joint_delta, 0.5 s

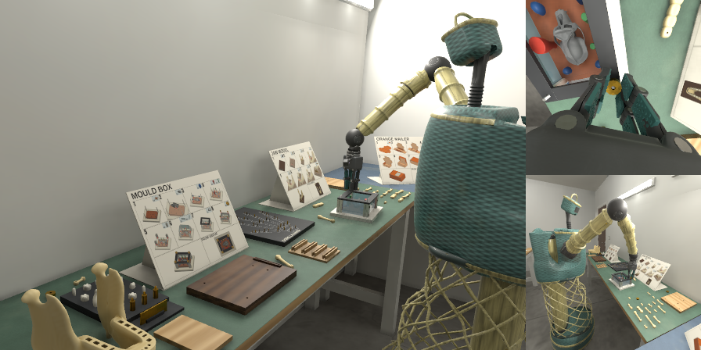R joints 139 37 19 119 -66 -45 -28, 634 -291 966, -1 0 -100, 97 -25 -1, 21. Torso joints 686. Base. Camera -396 1608 1487, 62 -75 -22, -76 -65 4

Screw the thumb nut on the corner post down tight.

R530404415501617597994479 B500500500
